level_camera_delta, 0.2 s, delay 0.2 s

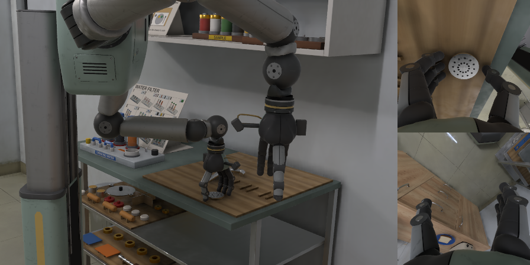R 168 333 969, 0 100 0, 4 0 100, 126, tips 0 -75 145, 23 74 147, 0 74 147, -23 74 147. L 71 587 1559, 2 100 1, -70 2 -72, 74, tips 0 46 145, 23 -45 146, 0 -45 146, -23 -45 146. Base. Camera 614, 1 23 97, 100 -2 0

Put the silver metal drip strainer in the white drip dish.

R500500500i500500500m500500500r500500500 L500500500500500500482t500490500i500510500m500510500r500510500 B500500500
